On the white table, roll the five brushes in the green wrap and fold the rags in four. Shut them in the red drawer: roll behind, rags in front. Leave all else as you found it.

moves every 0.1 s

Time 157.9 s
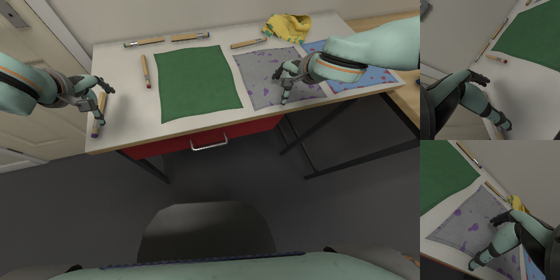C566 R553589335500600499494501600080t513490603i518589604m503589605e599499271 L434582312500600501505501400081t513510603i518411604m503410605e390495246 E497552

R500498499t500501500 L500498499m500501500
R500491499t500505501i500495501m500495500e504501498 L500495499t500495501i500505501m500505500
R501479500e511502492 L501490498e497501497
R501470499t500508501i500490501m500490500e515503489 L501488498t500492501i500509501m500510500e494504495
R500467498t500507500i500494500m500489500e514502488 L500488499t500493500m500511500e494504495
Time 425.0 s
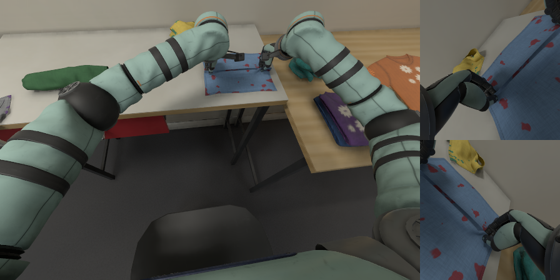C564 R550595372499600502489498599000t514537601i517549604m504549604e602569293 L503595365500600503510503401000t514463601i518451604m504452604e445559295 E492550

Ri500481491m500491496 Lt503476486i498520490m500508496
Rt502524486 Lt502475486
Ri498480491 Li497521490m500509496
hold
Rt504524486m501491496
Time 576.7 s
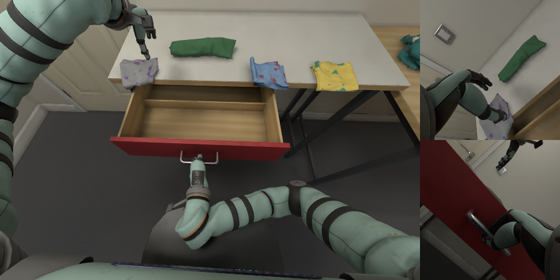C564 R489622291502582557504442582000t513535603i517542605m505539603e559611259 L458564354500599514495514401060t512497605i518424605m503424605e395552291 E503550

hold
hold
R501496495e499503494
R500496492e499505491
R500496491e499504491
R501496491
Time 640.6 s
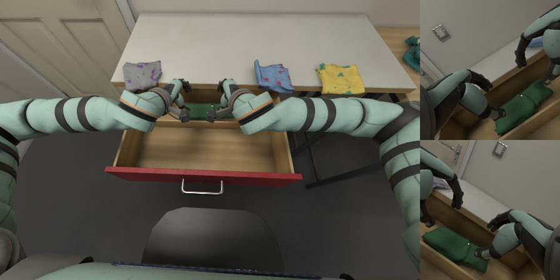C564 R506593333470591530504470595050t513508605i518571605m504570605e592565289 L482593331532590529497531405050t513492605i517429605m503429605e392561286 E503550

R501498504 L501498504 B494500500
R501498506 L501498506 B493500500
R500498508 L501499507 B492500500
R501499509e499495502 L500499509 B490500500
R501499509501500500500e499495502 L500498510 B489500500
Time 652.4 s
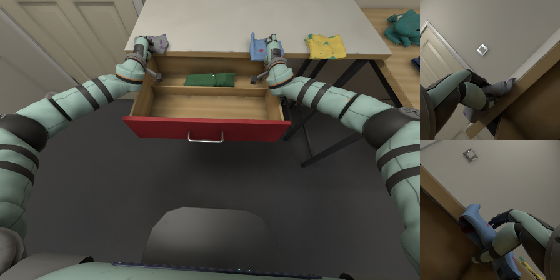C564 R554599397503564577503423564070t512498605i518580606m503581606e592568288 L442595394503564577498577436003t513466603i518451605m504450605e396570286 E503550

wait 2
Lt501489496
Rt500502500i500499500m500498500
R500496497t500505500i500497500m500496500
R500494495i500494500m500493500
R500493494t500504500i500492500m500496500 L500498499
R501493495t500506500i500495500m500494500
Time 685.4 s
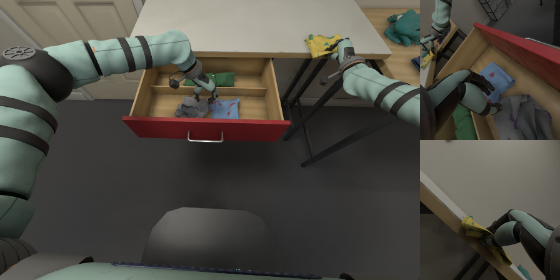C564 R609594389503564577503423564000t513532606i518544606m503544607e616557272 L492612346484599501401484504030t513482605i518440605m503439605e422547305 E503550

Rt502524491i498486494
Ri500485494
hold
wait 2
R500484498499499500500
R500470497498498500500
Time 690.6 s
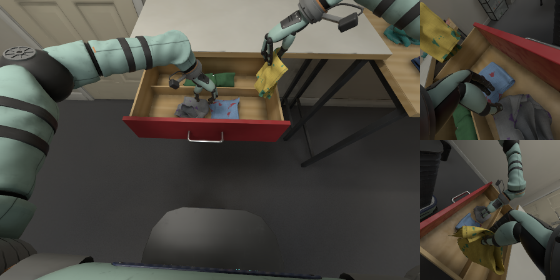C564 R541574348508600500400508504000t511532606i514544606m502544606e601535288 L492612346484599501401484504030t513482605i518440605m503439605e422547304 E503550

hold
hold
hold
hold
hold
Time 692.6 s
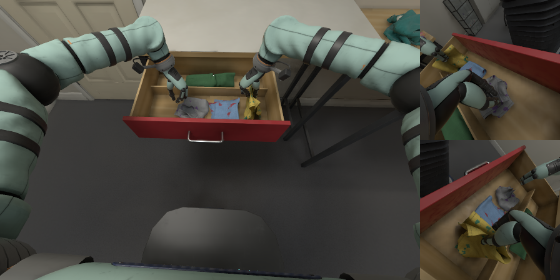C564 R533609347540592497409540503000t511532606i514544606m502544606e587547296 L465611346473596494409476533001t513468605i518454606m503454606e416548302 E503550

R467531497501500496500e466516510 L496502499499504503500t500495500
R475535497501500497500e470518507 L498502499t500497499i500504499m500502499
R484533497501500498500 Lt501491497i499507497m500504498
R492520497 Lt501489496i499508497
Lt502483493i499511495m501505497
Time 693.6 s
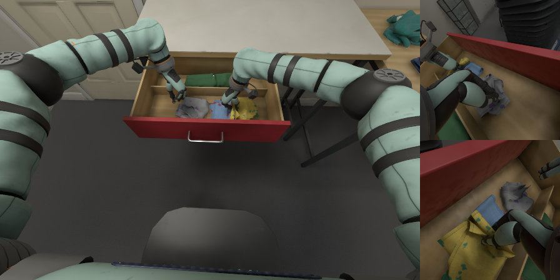C564 R522626346545589498411545503000t511532606i514544606m502544606e574555299 L464612347470595494410475536000t511461603i518460605m503459605e417548303 E503550

R501498499 Lm501505497
Li498509496
R501498499 Lt502496499i497502499m500503499
R501498499 Lt501497499i497501499m500502499
Lt502498499m500502499
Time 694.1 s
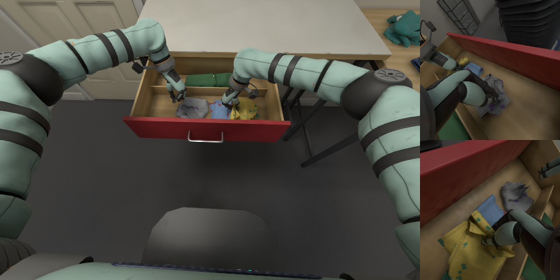C564 R522626346545589498411545503000t511532606i514544606m502544606e574555299 L464612347470595494410475536000t511461603i518460605m503458606e417548303 E503550

Lt503490496i499507497m500505497
Lt504487495i499509496m501506497
Lt504487495i499509496m501506497
Rt503521493i502486495m502494497 Lt503490496i498507497
R501497499500500501500t502510496i503494497m501499497 Lt503492497i498505498m500505498
R501497499500500502500t502503498i503498499m501502499 Lt503493497
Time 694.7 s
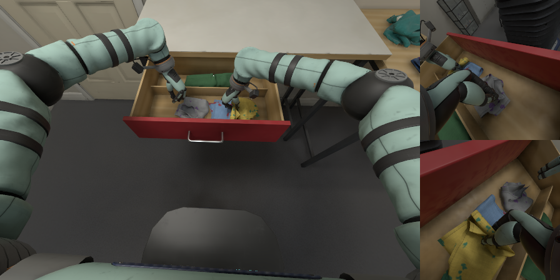C564 R522625346544590498410544503000t512533606i515545606m503545606e574555298 L464612347470595494410475536000t511459603i518461605m503458606e417548303 E503550

R500498499501500503500t501494499i504508500m500508499 Lt503495498i499505498m500504498
R497497499501500505500t501487498i503517499m500514499 Lt503497499i499503499m501503498
R492496499500500508500t500485498i502516498 Lt503497499
R489495499500500510500t500491499i501508499m500507500 Li500503499
R489495499501500511500t500497500i499500500m500501500 Lt503496498
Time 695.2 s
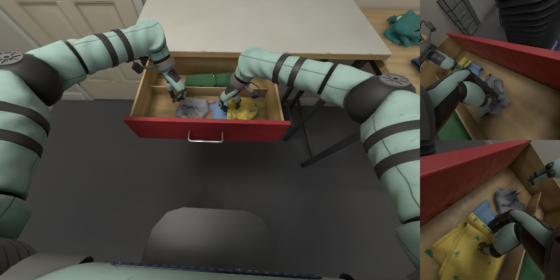C564 R518624346532595498405532504027t513519604i518560604m503559605e577557298 L464612347470595494410475536000t510460603i518461605m503457606e417548303 E503550

R489495500501500512500t500501501 Lt503495498i500504498m500504498
R489492501500500511500m500499500 Lt503495498
R489490501500500510500i500499500 Lt503494498i499504498m500505498
R488490501501500510500 Lt504488495i499508497m501507497
R488487503501500511500t500502500
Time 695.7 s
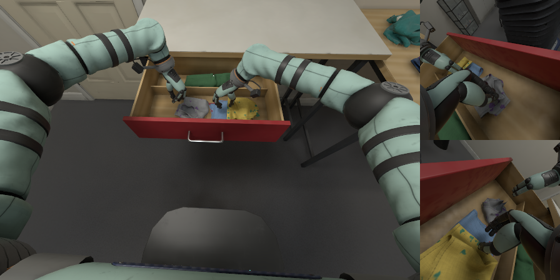C564 R510620348512599499401512504024t513521604i518558605m503558605e579560296 L464612347470595494410475536000t511459603i519462604m503458606e417548303 E503550

R488483507501500512500t500507499i500497500m500498500 Lt503490496i498506497m501506497
R487480509501500512500t500501500i500501500m500501500 Lt501500500i497499500m500502498
R486479509500500511500t500505499i500497500m500498500
R489483506500500509500t500499500i500499500m500499500 Lt503491496i499506497m501505497
R495491502t500503500i500497500 Lt504488495i499508497m501507497
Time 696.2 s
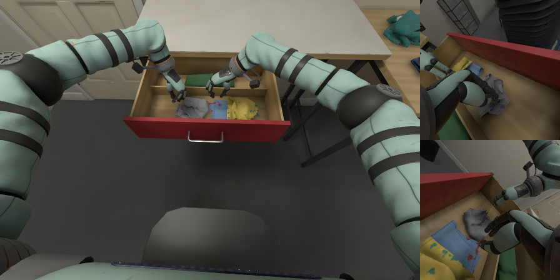C564 R503611352493600500400493504018t513525604i518556605m503556605e576562296 L464612347470595494410475536000t511459602i518462604m503457605e417548303 E503550

Rt500498500i500499500 Lt504489495
hold
Ri500501500 Lt503496499i499503499m500505498
hold
Li500503499
Lt503498499i500501499m501503498
Lt503499500
Lt503500500i500501500
Lt503496499i500502499m500504498
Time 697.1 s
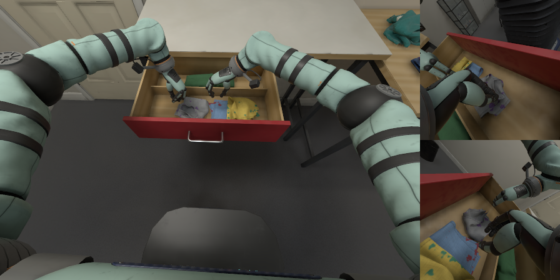C564 R503611352493600500400493504020t513523604i518556605m503556605e576562296 L464612347470595494410474536000t510460603i517462604m503457606e417548303 E503550

hold
Lt503494498i499504499
Lt504492497i499505498m501505497
Lt503495498i499504499m501505498
Lt503499500i500501500m501503499
hold
Lt503498499i500502499m501504498
Lt503501500i500499500m500503498
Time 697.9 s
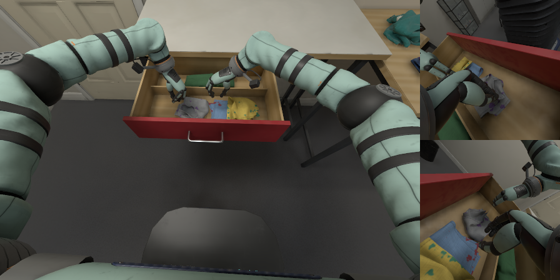C564 R503611352493600500400493504020t513523604i518556605m503556605e576562296 L464612347470595494410475536000t510460603i518462604m503457606e417548303 E503550

Lt503502501m500502499
Lt503497500i499500500m500503498
Lt503496499i499501499
Lt503499499i500499500
Lt503499500
Lt504495498i500502499m501504498
Lt504494498i500503499m501505498
Lt503497499i500501500m501503498
hold
Li499500500
Lt503496499i499501499m500504498
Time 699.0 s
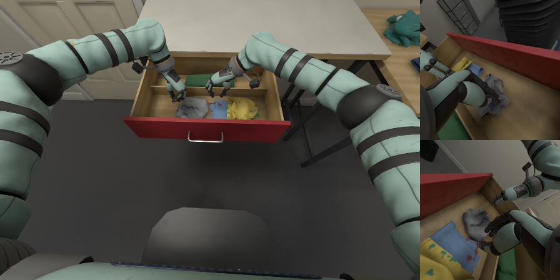C564 R503611352493600500400493504020t513523604i518556605m503556605e576562296 L464612347470595494410474536000t510460603i518461604m504456606e417548303 E503550

Lt503495499i499503499m500505498
Lt504491496i499506497m500506497
hold
Lt504495498i500503498m501505497
Lt504491497i500505498m501506497
Lt505489495i500507497m501507496
R495500501500504502500t500499500 Li499507497
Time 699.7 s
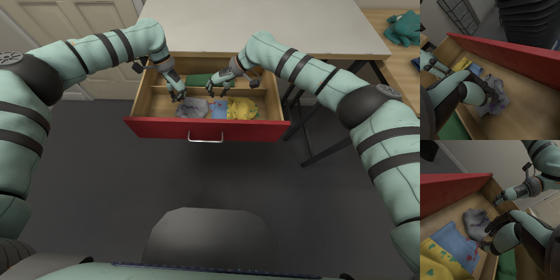C564 R503611353492600500400492505020t513523604i518556605m503556605e576562296 L464612347470595494410474536000t511458602i519463604m503457606e417548303 E503550

R487504505498510505500t500504500i500497500m500499500 L500500499t503495498i499503499m501505498
R481506507497515506500t500501500i500499500m500498500 L500501499t502500500i499499500m501503499
R478506508497517507500t500503500i500496500m500496500 L501501499t504493497i499504498m501506497
R477506508498516507500t500503500i500496500m500496500e486506502 L501501499t503499500i500501500m501504498
R477506509498516507500i500496500m500496500 L500501498
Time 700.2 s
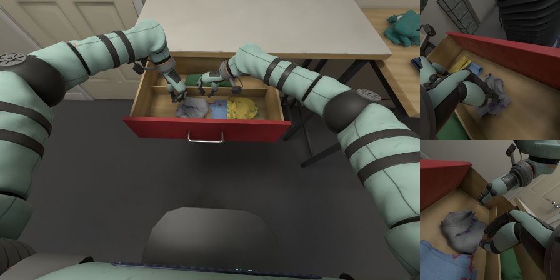C564 R491615358480598498407482532012t513527604i518551605m503552605e571565297 L464613347470595494410475536000t510460603i518462604m503457606e417549303 E503550

R476507509497517507500i500495500m500496500 L500501498t503497499
R476508509497517507500t500503500i500495500m500495500 L500501499t503498500
R480510508498515507500i500495500m500495500 L500506499
R486514506500512506500t500503500i500495500m500495500 L500514498
R490518504500509505500t500503501i500495500m500495500 L500520498t502501501i500499501m500502499
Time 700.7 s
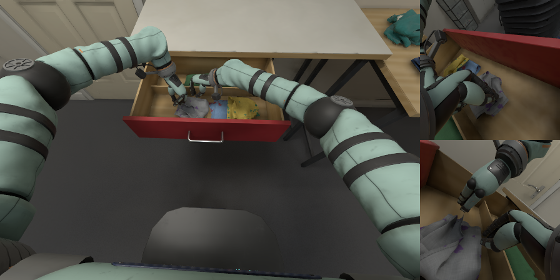C564 R481622363468595500421474556002t513530604i518545606m503545605e562569296 L464619346470595494410475536000t510459603i518462604m503457606e418552303 E503550

R490519502500508505500t500503501m500496500 L500522499t502503501i500498501e510513501
R492516500500507504500t500504500 L500519500t504488494i498510495m501509496
R497511499t500506500i500496499m500496500 L501514500
R500507499t500506500i500495499m500495500 L502512499
R500506498t500506500m500496500 L502511498
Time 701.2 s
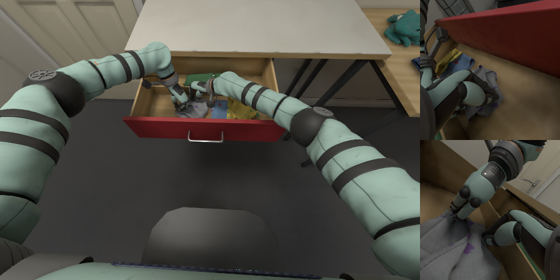C564 R478630364464593502427471562000t513534606i518542605m503540606e557575294 L464629347470595494410475536000t511459603i518463603m504458606e422557303 E503550

R500505498t500507499i500497499m500499499 L501508498
Rt501509496i499494498m500498498
Rt501516494i498489495m501494497 L500500499
Rt502520492i497485493m501492496
Rm501493497
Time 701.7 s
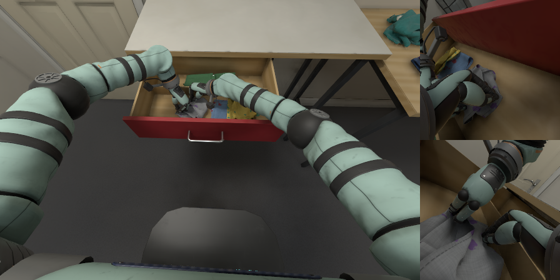C564 R478631364464593502427471562000t512538605i519541605m503537605e555576293 L464630347470595494410475536000t511459603i518463603m504458606e422559303 E503550

R501499498
hold
hold
hold
L499500494
L499500490
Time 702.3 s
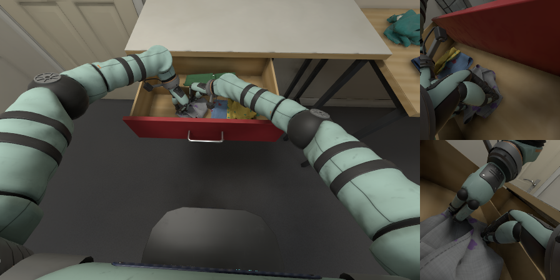C564 R478631364464593502427471562000t512540604i520540605m504538605e555576293 L464630346470595494410474536000t511459603i518463603m504458606e421559303 E503550

L499500488
L498500488
L498500489
L498500489
L497500489
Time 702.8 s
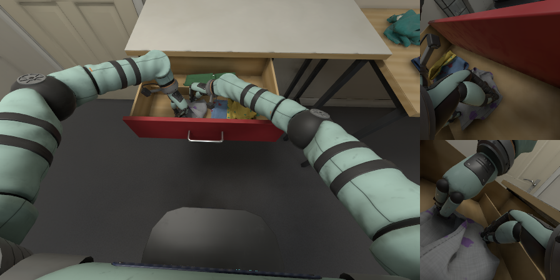C564 R478631364464593502427471562000t512540604i520540605m504538605e555576293 L464630341470595494410474536000t511459603i518463603m504459606e416558301 E503550

L498500489
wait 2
L499500498
hold
L500500498
hold
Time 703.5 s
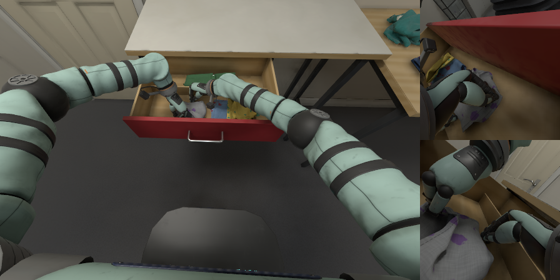C564 R478631364464593502427471562000t512540604i520540605m504538605e555576293 L463630338471595494410475536000t511459603i518463603m504459606e413558300 E503550

hold
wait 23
L499494498
L498487498
L498483499m500508496
L497482500500499500500e499489501
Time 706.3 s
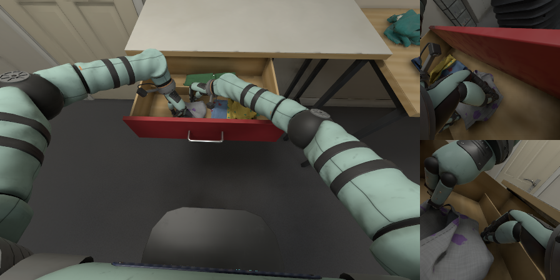C564 R478631364464593502427471562000t512540604i520540605m504538605e556576293 L462626338470595494410474536000t511459603i518463603m504458606e412555300 E503550

L493479504501495500500e495486500
L489476508501491499500
L489475509502490499500
L491476508502490500500
L495484505501494500500t502501501i500497501m500501498
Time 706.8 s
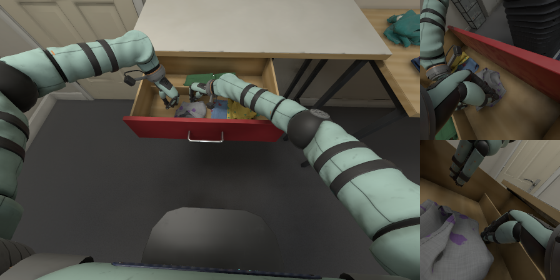C564 R478631364464593502427471562000t512540604i520540605m504538605e555576293 L457615342472596493406474522000t511459603i518463603m503458606e406547298 E503550

hold
L501498499t503492497i499503499m501504497
Lt503491497i499505498m501506497
Lt503492497
Lt502501501i499500500m500503499
L501499499t502505501i500498501m500502499
Lt502504501
Rt500497500i497502500m499504500 L501499499t503500500i500501499m500503498
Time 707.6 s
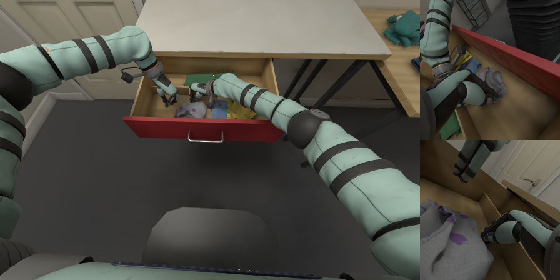C564 R478631364464593502427471562000t512540604i520540605m504538605e555576293 L457613343473596492405475520000t510459603i518460605m503456606e406547298 E503550

Lt503496499i499503499m500504498
Rt502517493i496487494m500494497 Lt503497499i499502499
Lt503499500i499500500
Lt503498499i500501499
Rm502495498 Lt503496499i500502499m501504498
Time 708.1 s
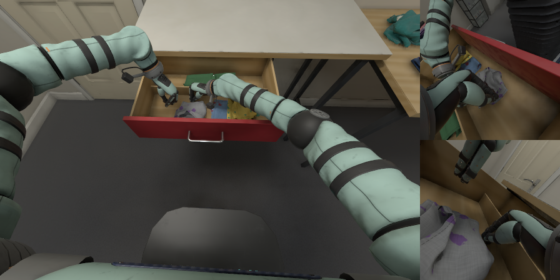C564 R478631364464593502427471562000t511540604i518541605m502537605e555576293 L457613343473596492405475520000t510459603i517461604m503457606e406547298 E503550

hold
Lt503498500i500501500
Lt503500501i500499501m501503499
Lt503502501i500498501m501502499
Rt500498500i499500500m498504500 Lt502503501i500498501m500502499
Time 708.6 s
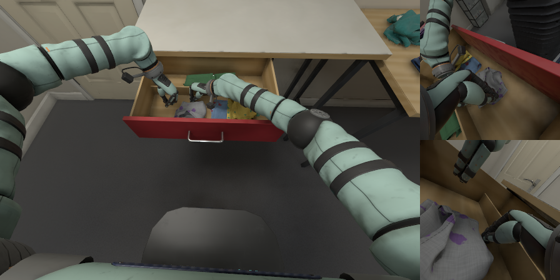C564 R478631364464593502427471562000t513539605i518542605m505538605e555576293 L457613343473596492405475520000t510459603i518460605m503457606e406547298 E503550

Lt503499499i499501499m500504498
Lt502501500i499500500m500503498
Rt502518493i498483493m500494498 Lt503500500i500501500
Lt503495499i500503499m501504498
Lt504494498i500504498m501505497
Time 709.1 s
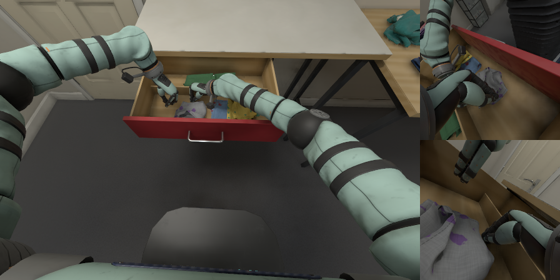C564 R478631364464593502427471562000t511540604i518540605m503538605e555576293 L457613343473596492405475520000t510459603i518461604m503457606e406547298 E503550

Lt503497499i499502499m501504498
Ri498488494 Lt502502501i500499501m500503499
Lt503492497i499505498m500506497
Lt503493498i499505498m500506497
Lt503502500i500499500m500503498
Lt503504501i500498501m501502499
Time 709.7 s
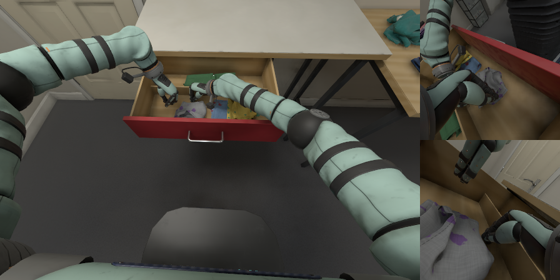C564 R478631364464593502427471562000t511540604i517540605m502538605e555576293 L457614343473596492405475520000t510459603i517461604m503457606e406547298 E503550

Lt503501500i500499500
Lt503495499i499502499m501504498
Lt503493498i499504498m500505497
Lt503494498i500503499
Lt504497499i500501500m500504498
hold
Lt503500500i500499500m501503498
Lt503498499i500501499
Lt503497499m501504498
Lt503496499i500502499
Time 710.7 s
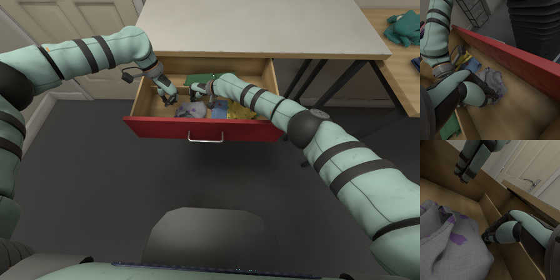C564 R478631364464593502427471562000t511540604i517540605m502538605e555576293 L457614343473596492405475520000t510460603i518463604m503457606e406547298 E503550

Lt504495499
Lt503496499i499501500
Lt503498500i499499500m500503498
Lt503500500i500498500
Lt504495499i500503499m501505498
Lt504491497i499505498m501506497
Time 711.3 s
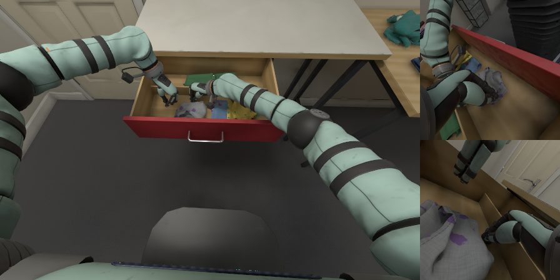C564 R478631364464593502427471562000t511540604i517540605m502538605e555576293 L457614343473596492405475520000t510459603i518461604m503456606e406547298 E503550

Lt504491497i499506498
Lt503498499i500501499m500504497
Lt503499500m501504498
Lt503501500i500499500m501503498
Lt503502501m501503499
Lt503502501i500498501m500503499
Lt503498499i500501500m500504498
Lt503499500i500499500m500503498
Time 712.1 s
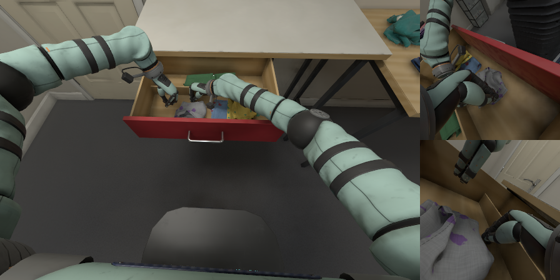C564 R478631364464593502427471562000t511540604i517540605m502538605e555576293 L457614343473596492405475520000t510460603i518461604m503456606e406547298 E503550

hold
Lt503494498i499504498m501505497
Lt504491497i499506498m501506497
hold
Lt504493497i499505498
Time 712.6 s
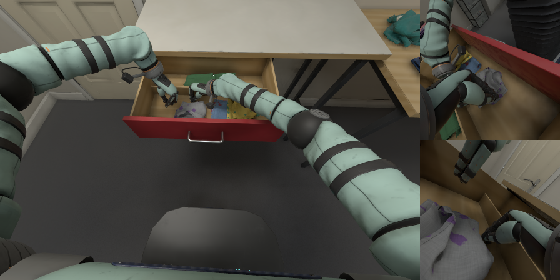C564 R478631364464593502427471562000t511540604i517540605m502538605e555576293 L457614343473596492405475520000t510459603i517461604m503456606e406547298 E503550

Lt503500500i500501500m500504498
hold
Lt503498499i500502499
Lt503499500i500501500
Lt503500500i499500500
Lt503499500
Lt503498500
Lt504495499i500503499m501505498
Lt504496499
Lt503499500i500501500m501504498
Lt503502501i500498501m500503499
Lt503503501
Lt503501500i500499500m500503498
Lt503500500
